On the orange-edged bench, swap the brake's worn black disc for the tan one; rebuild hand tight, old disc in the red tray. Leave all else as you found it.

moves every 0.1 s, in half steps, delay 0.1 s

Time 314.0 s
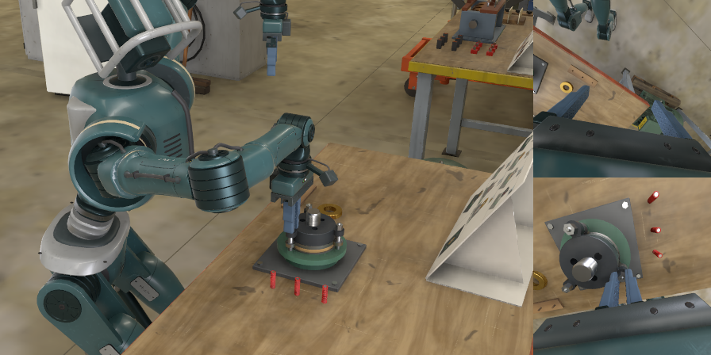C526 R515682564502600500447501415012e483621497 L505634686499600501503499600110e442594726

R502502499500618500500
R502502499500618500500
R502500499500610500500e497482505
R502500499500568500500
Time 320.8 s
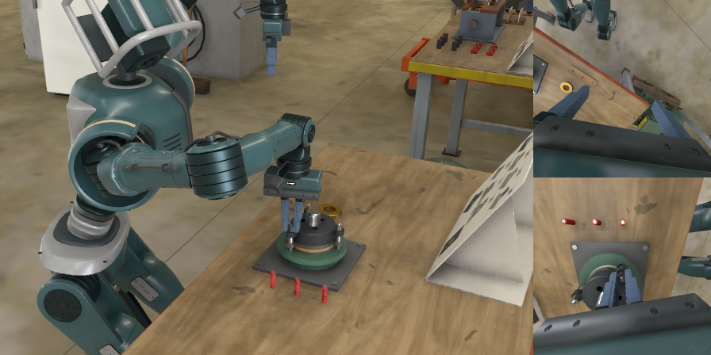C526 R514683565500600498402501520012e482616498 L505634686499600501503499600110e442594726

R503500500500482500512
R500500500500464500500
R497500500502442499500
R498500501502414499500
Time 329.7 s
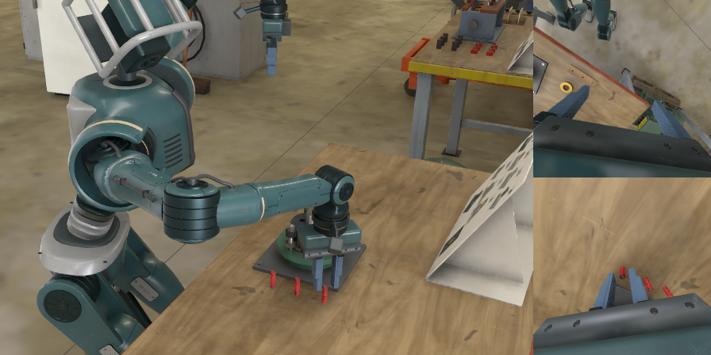C526 R531696533502600499403501475024e473629487 L505634686499600501503499600110e442594726

hold
R500502500
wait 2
R500500500500500500476
hold
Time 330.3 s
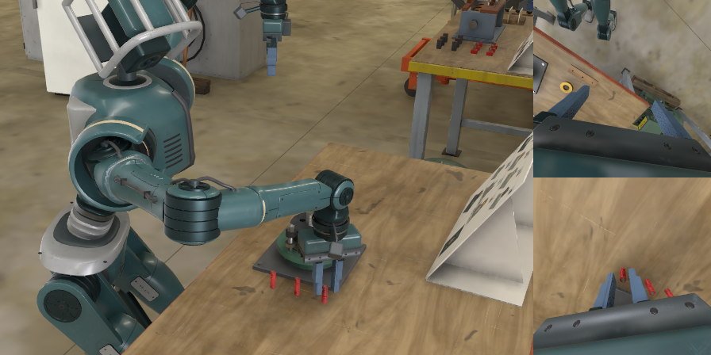C526 R531698533502600499403501475024e473630487 L505634686499600501503499600110e442594726

hold
hold
hold
hold
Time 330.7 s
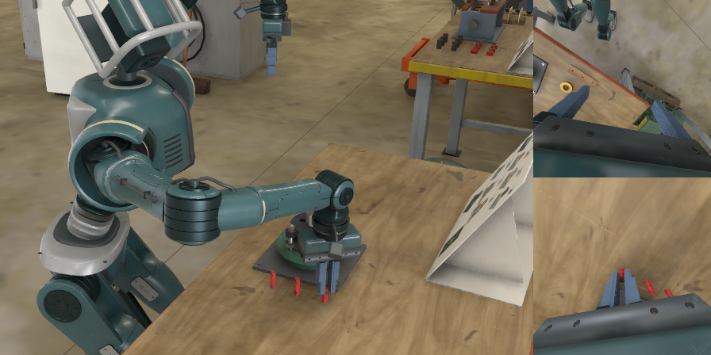C526 R531698533502600499403501475010e473630487 L505634686499600501503499600110e442594726

R500492500
R500478503
R500472503
R500476500
R502484499
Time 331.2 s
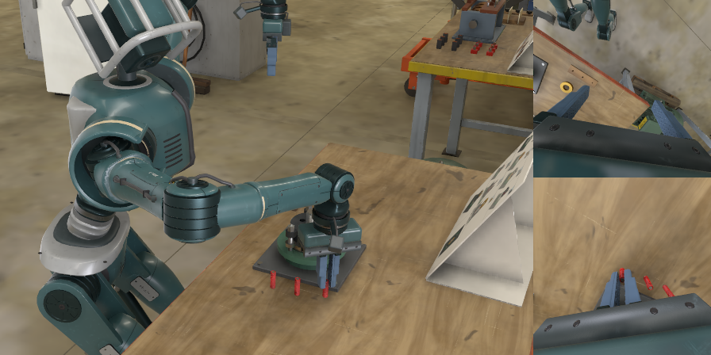C526 R531694533502600499403501475010e473628487 L505634686499600501503499600110e442594726

hold
hold
hold
R496484514500504500500
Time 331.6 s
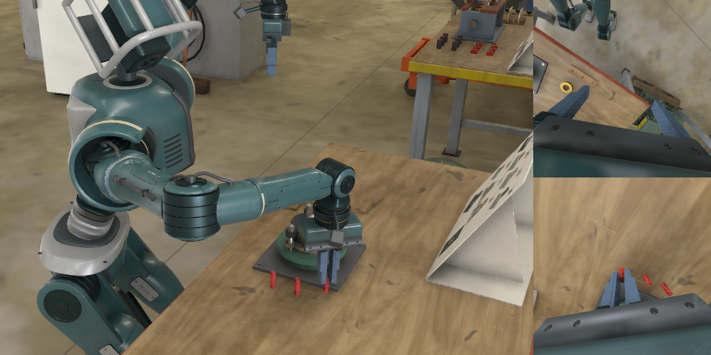C526 R531692533502600499403501475010e473628487 L505634686499600501503499600110e442594726

R492466531500508500500
R491450550500510500500e519470521
R489440566498510501500e522458528
R490434576500508500500
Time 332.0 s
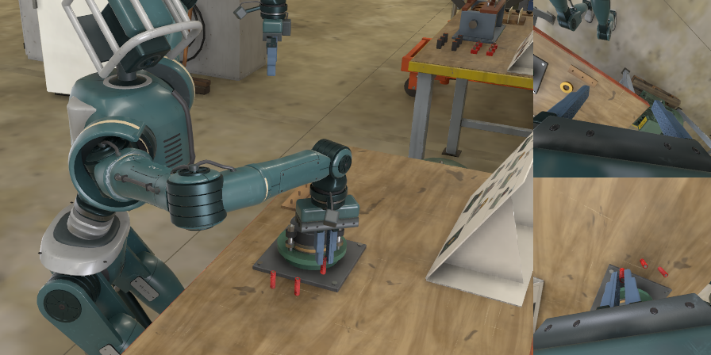C526 R529682543502600498402501481010e476622491 L505634686499600501503499600110e442594726

R491434580500508500500
R492438582501508502500
R491448577501508502500
R493476559500510500500
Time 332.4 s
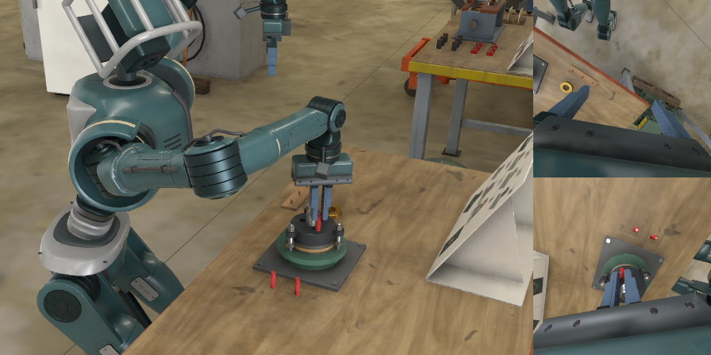C526 R527670559501600498401501487010e481616498 L505634686499600501503499600110e442594726

R496502538500510500500
R499524520
R501532507
R500528500
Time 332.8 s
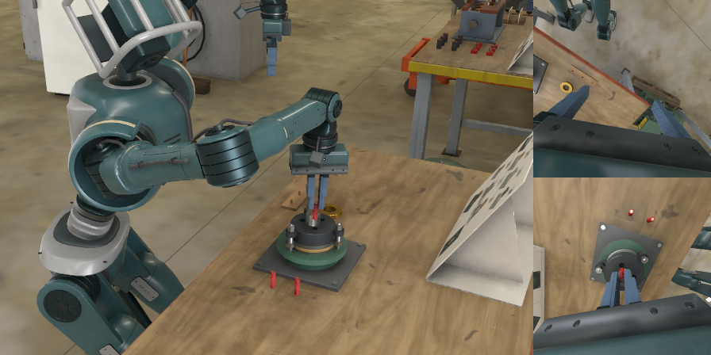C526 R527672566501600498400501492010e486614504 L505634686499600501503499600110e442594726

R500520500
hold
R500502500
hold
